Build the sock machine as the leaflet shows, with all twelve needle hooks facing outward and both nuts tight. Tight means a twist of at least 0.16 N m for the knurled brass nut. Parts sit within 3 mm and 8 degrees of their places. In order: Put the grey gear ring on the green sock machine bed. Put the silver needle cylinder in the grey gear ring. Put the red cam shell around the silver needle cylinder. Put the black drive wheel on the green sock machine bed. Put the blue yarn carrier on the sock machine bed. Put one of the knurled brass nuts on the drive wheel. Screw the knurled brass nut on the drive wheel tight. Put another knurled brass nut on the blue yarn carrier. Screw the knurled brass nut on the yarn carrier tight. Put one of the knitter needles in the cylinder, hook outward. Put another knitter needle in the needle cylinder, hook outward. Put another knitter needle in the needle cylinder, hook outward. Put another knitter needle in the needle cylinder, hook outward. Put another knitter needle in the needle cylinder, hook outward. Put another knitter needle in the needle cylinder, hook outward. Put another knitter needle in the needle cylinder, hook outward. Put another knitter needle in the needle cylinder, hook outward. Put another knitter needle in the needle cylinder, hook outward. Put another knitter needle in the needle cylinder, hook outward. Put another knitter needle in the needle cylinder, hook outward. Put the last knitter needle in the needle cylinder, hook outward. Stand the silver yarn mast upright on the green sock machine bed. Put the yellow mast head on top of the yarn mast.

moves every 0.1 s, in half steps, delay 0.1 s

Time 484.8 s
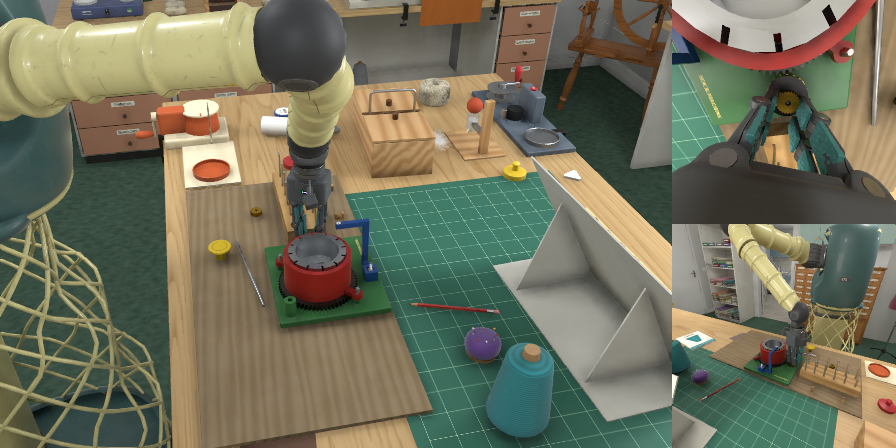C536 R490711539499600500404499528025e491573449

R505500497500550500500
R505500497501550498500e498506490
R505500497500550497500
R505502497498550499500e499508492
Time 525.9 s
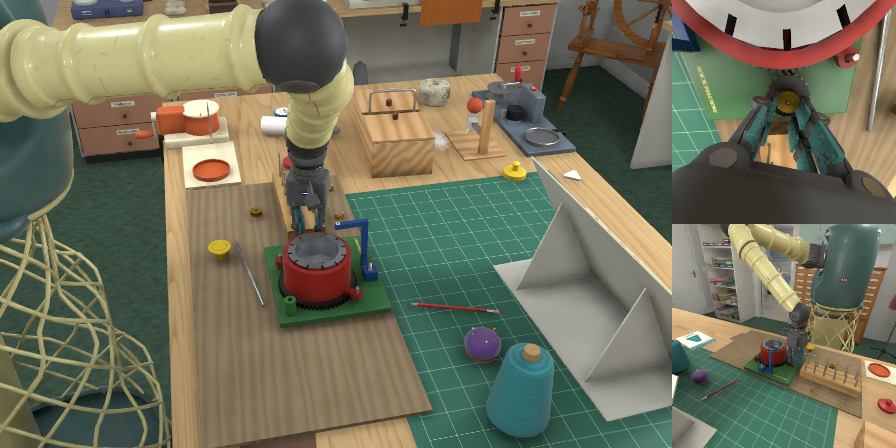C536 R489712540500600500402500520024e491574450

R501498498500532500500e500506494
R500498500500526500500
R500498500500518500500
hold
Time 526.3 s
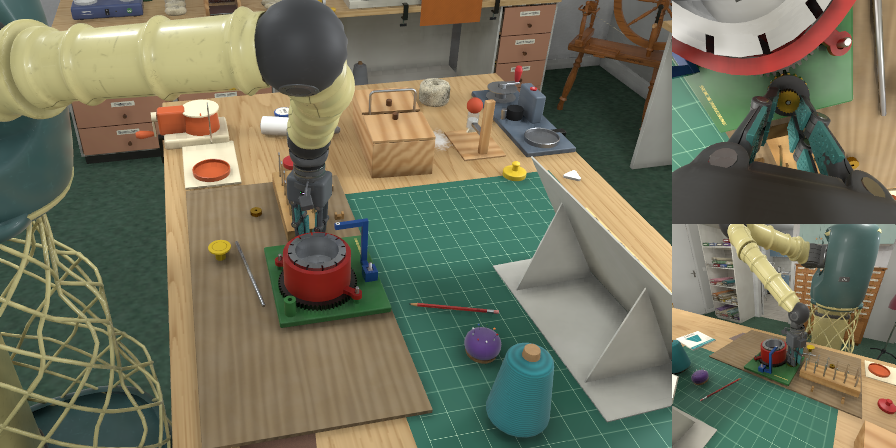C536 R490712539500600500407500537024e491575449

hold
R499498502500508500500
R500498500500516500500
R500500500500524500500
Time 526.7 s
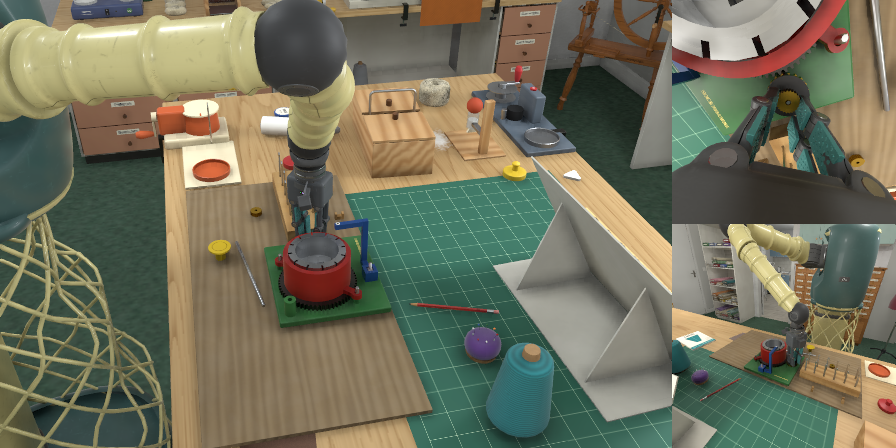C536 R490712539500600500410500543024e491575449

R501500498500530500500e499508492
R501498498500532500500
R501498498500532500500
R500498500500526500500
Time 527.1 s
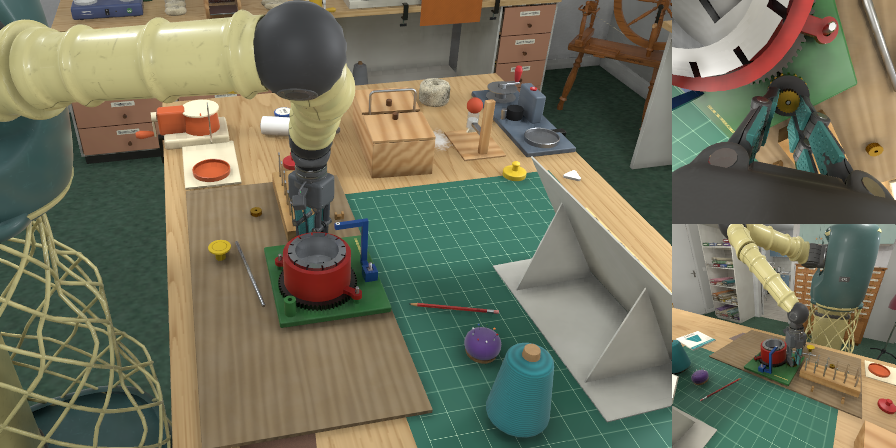C536 R491712539500600500419500559024e491575448

R500498500500518500500
hold
hold
R497498500500508500500
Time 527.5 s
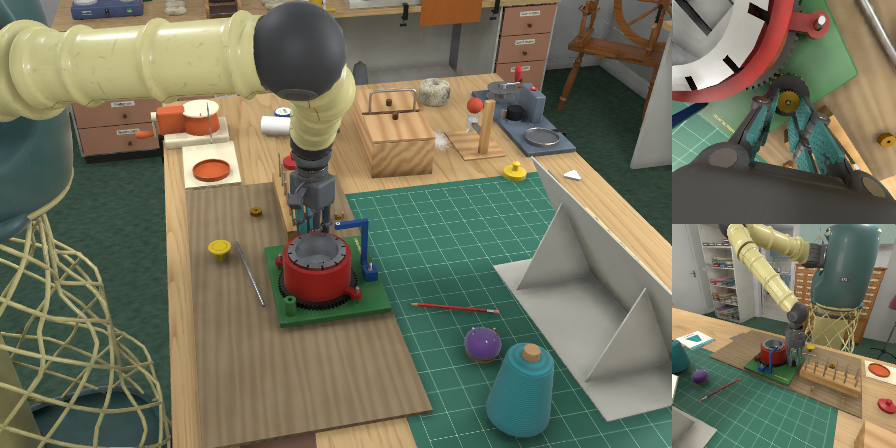C536 R491712538500600500426500567024e491575448

R500498500500516500500e500506494
R500498500500524500500
R498498499500530500500
R500498497500532500500
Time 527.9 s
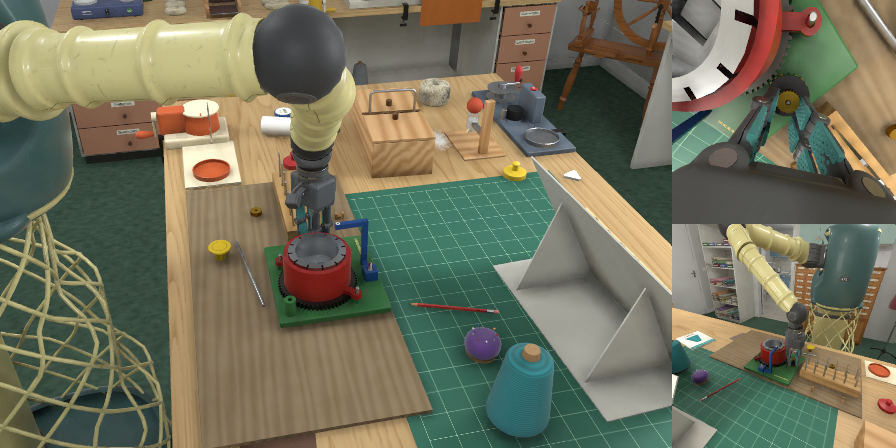C536 R491712538500600500435500576024e491576447

R500498497500532500500e497506492
R498498499500526500500
R498500499500518500500
R497500500500510500500
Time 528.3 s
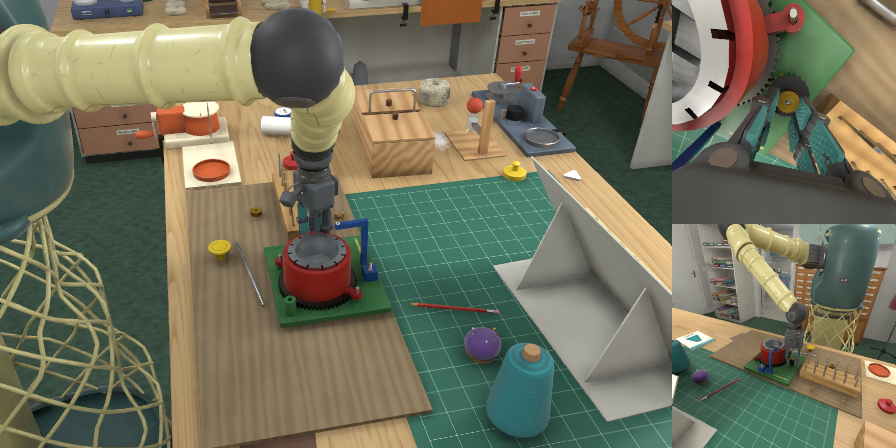C536 R492712537500600500451500587024e490577445

hold
hold
hold
R497500503500500500515
R497500503500500500509
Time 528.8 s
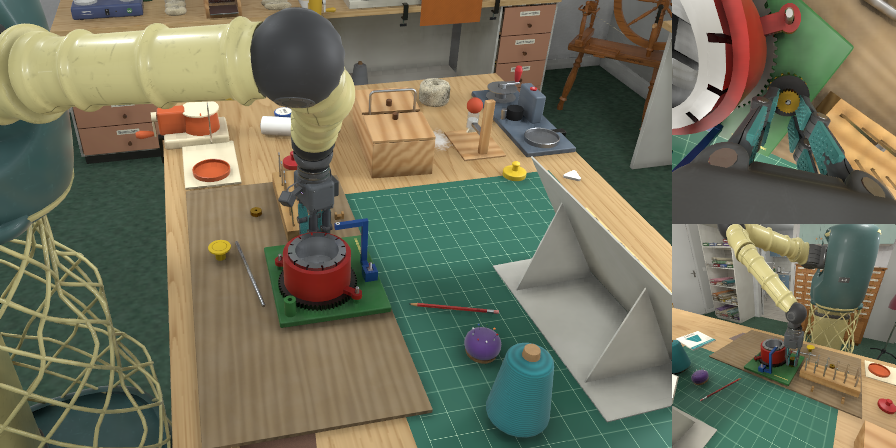C536 R492712537500600500454500589024e490577445

hold
hold
R500500500500498500500
R499500502500484500500
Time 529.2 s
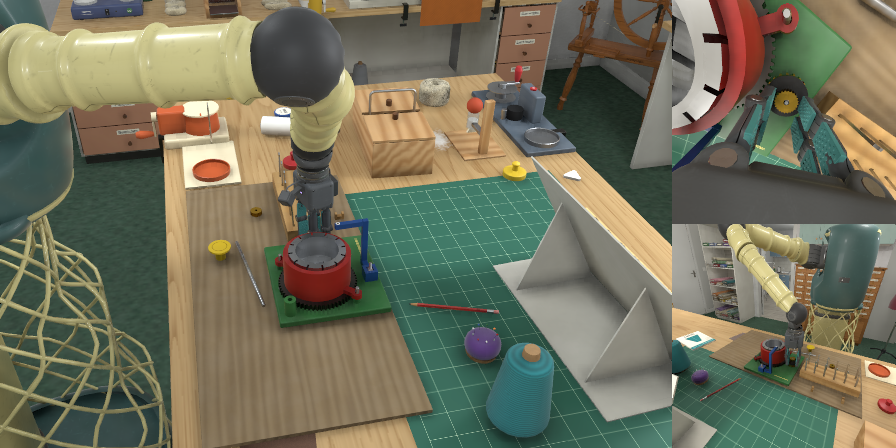C536 R491712538500600500454500589033e490577446

R497500503500466500500e502500504
R495500506500448500500
R493500508500436500500e502496513
R492500509500428500500
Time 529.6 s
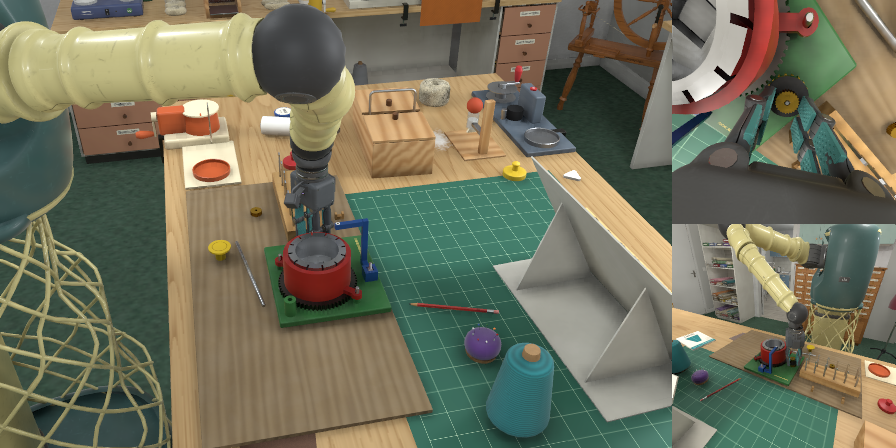C536 R491712539500600500426500567033e491576447

R492500506500426500500e502494513
R490500505500428500500
R489500504500430500500e501496508
R490500502500428500500
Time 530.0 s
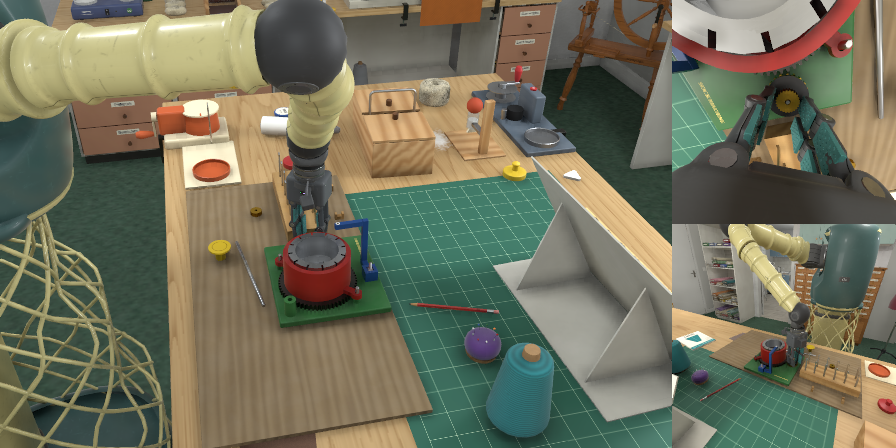C536 R489712540500600500403500525033e491574450

R489500501500428500500e500494506
R490500499500428500500
R490500499500428500500e500492506
R491500498500428500500
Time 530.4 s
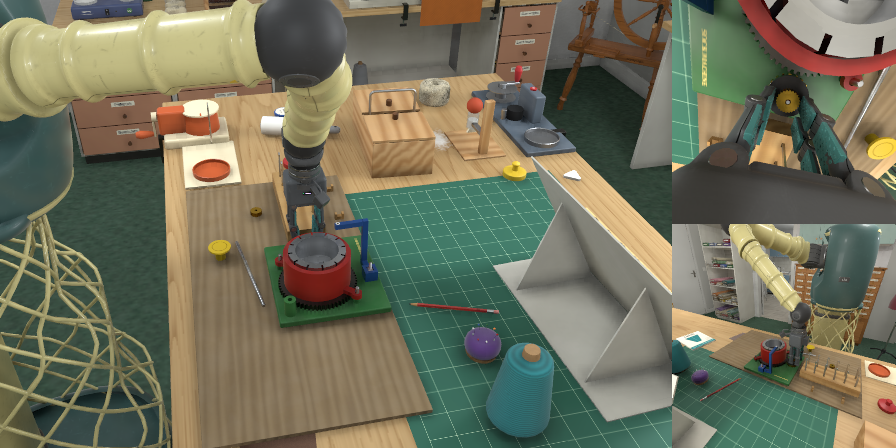C536 R487712540500600500406500465033e491572452

R491500495500430500500e499492502
R492500493500428500500
R492500493500428500500e499492502
R495500493500428500500
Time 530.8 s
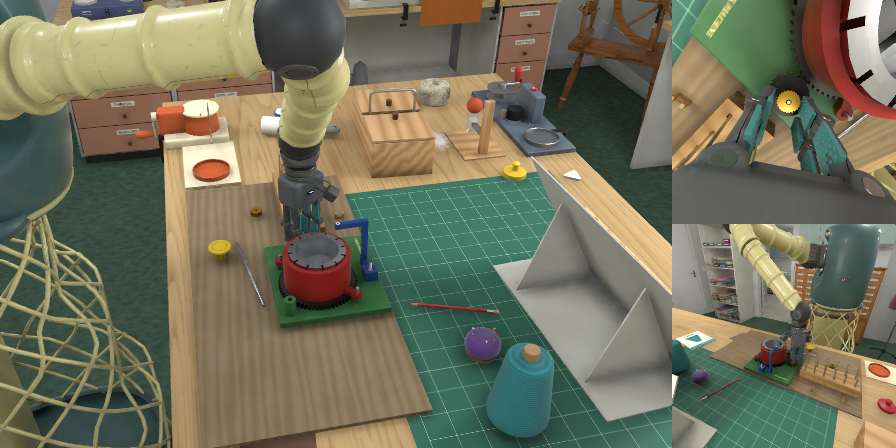C536 R485712539500600500438500422033e491570452

R494500492500428500500e497492500
R497500492500428500500
R497500492500432500500e497492500
R500500494500446500500
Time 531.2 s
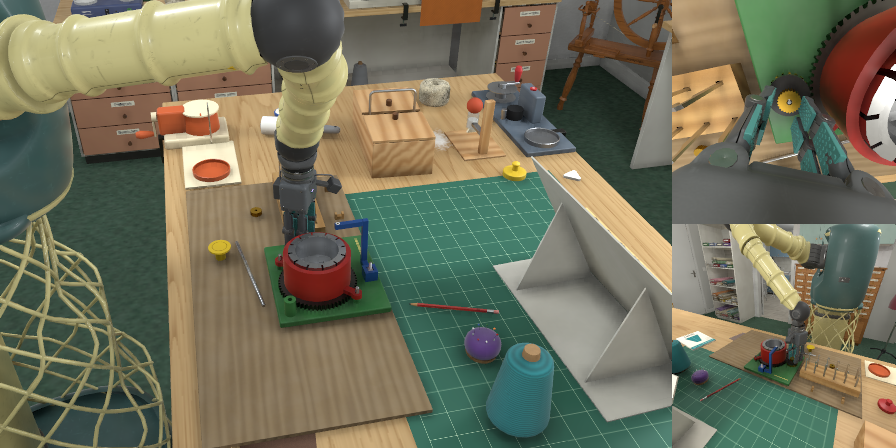C536 R484712537500600500486500401033e490568453

R500500494500462500500
R500500497500480500500
R498500499500494500482
hold
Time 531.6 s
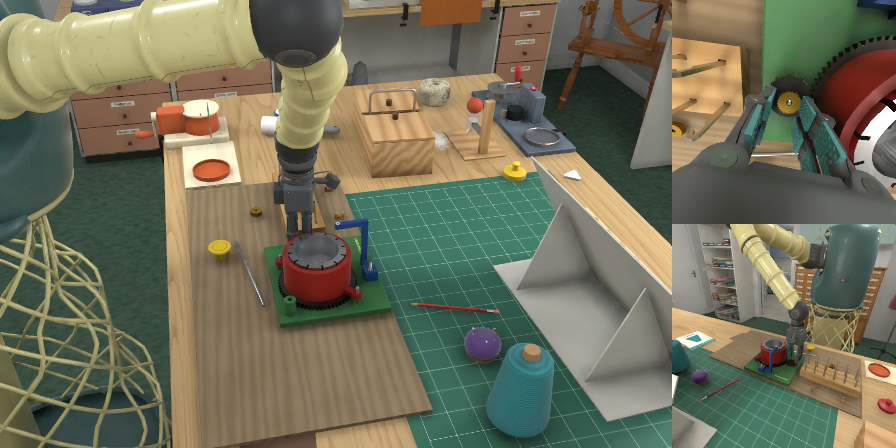C536 R484712536500600500504500400033e490567453

R499500502
hold
hold
hold
R499500504500508500500
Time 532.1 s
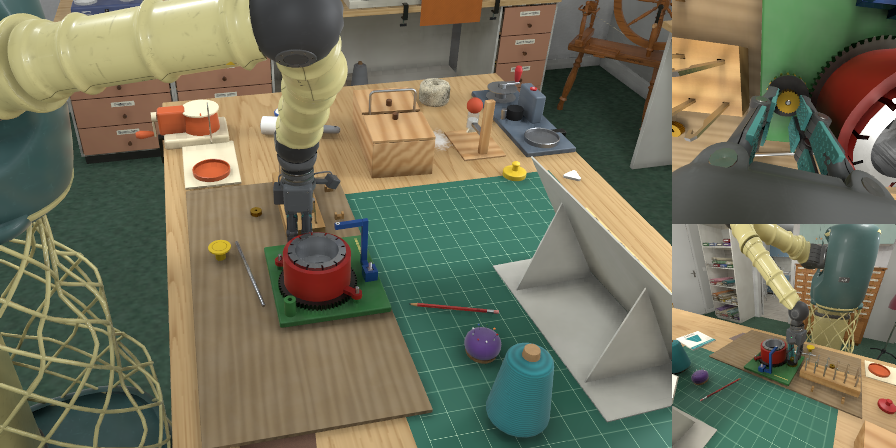C536 R484712536500600500504500400026e490567453

R500500506500518500500e501508496
R499500507500528500500
R501500508500536500500
R501500508500538500500
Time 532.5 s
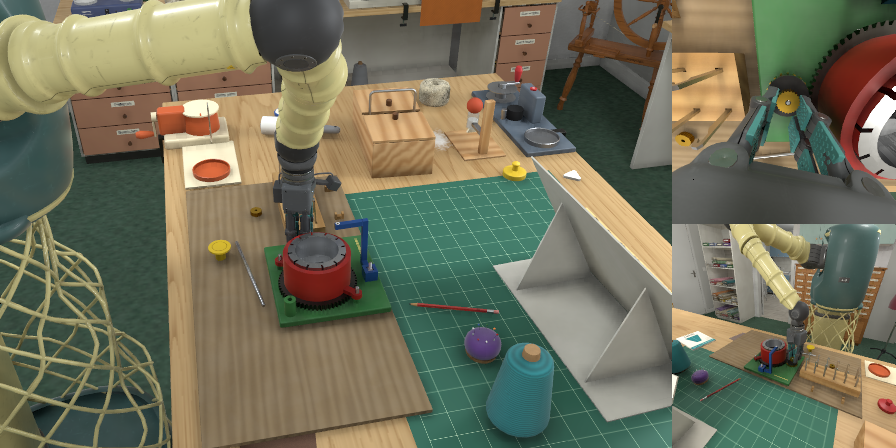C536 R484712536500600500485500401026e490568453

R501500508500538500500e503510497
R501500508500540500500
R501500508500540500500
R502500507500540500500
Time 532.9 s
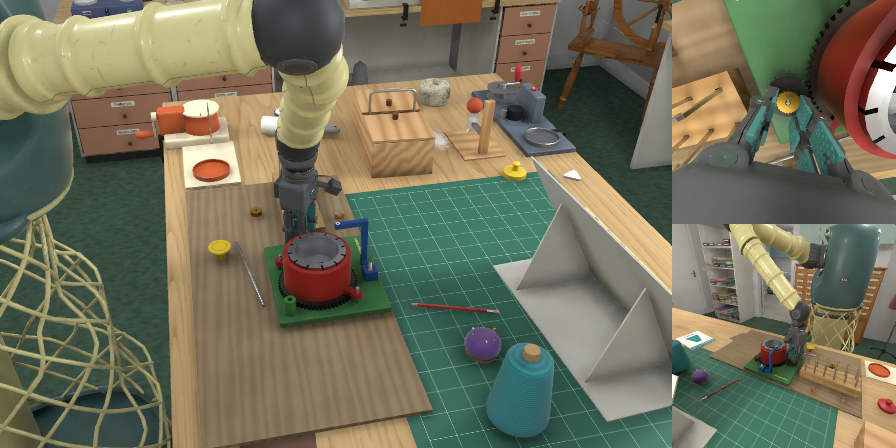C536 R485712537500600500461500408026e490569452

R502500507500538500500e501508498
R502500507500532500500
R500500506500522500500
R500500506500512500500
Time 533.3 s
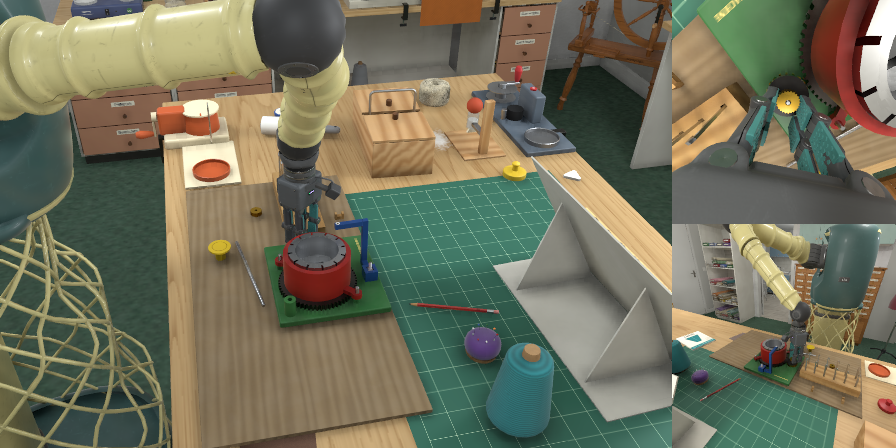C536 R485712538500600500439500421026e491570452

hold
R500500503
hold
R500500503500502500500
R500500503500508500500
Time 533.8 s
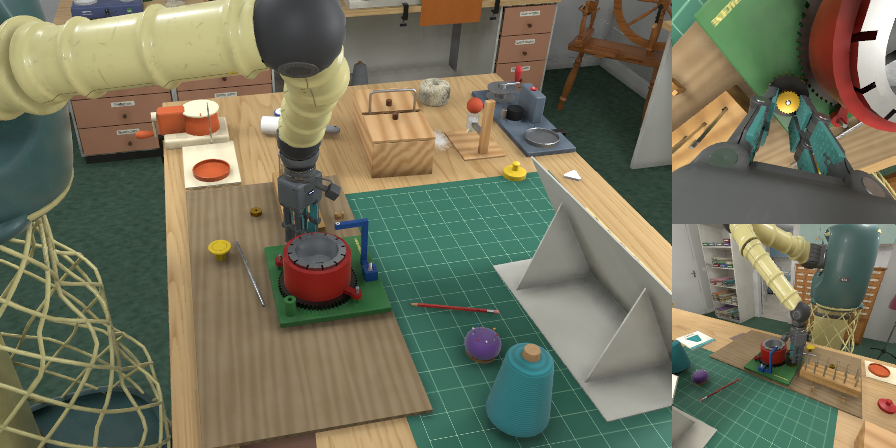C536 R485712538500600500437500422026e491570452

R502500504500518500500
R503500505500528500500e501508496
R503500505500536500500
R505500507500540500500
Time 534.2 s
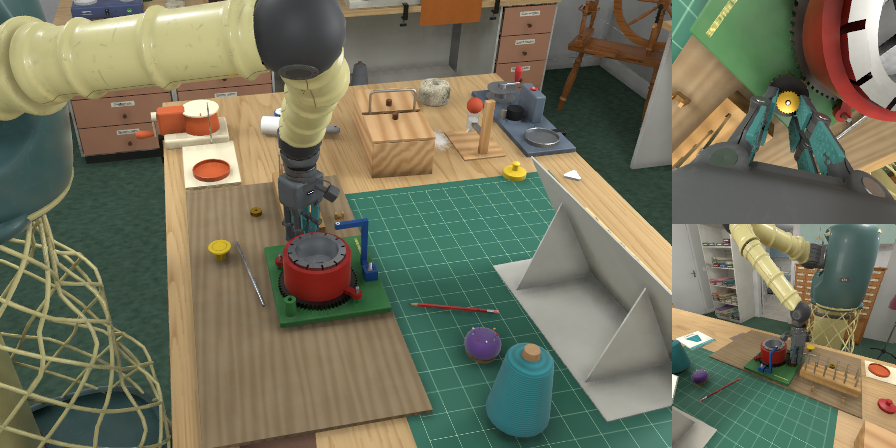C536 R486712539500600500427500432026e491570452

R505500507500540500500e501508498
R505500507500540500500
R505500504500540500500
R505500504500540500500
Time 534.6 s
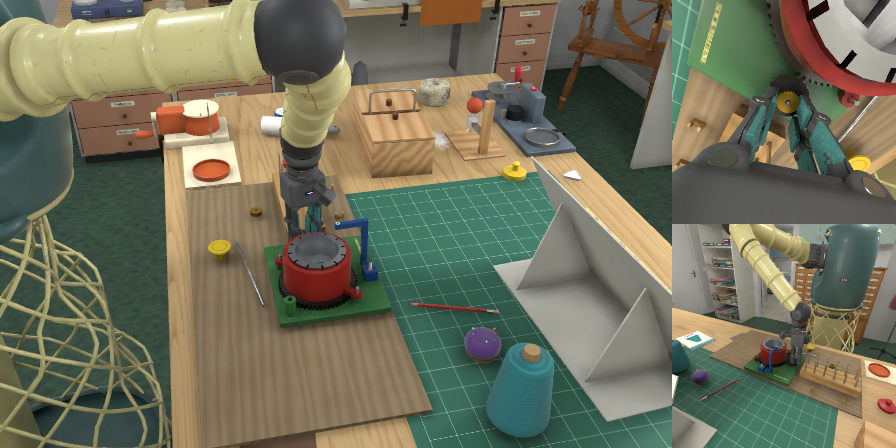C536 R487712539500600500410500456026e491572452

R505500504500538500500e501508496
R505500504500530500500
R502500504500520500500
R502500504500512500500
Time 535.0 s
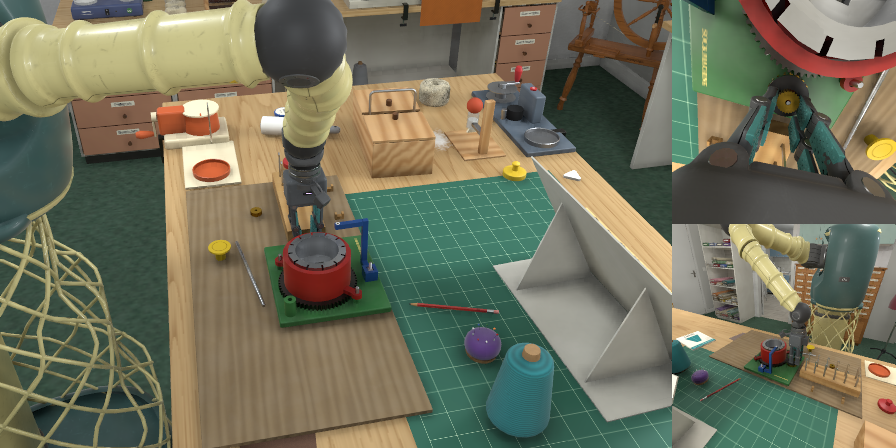C536 R487712540500600500402500479026e491573451

hold
hold
R500500503500508500500
R503500503500518500500
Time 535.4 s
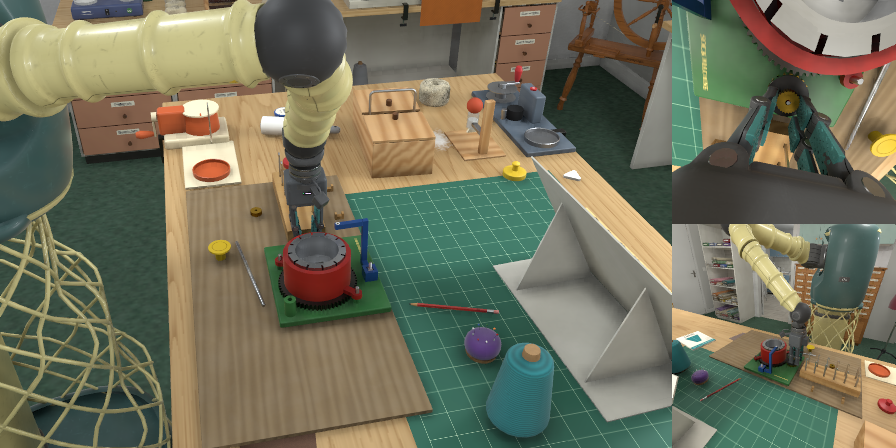C536 R488712540500600500401500483026e491573451

R503500503500528500500e500508494
R503500503500536500500
R504500501500538500500
R504500501500540500500
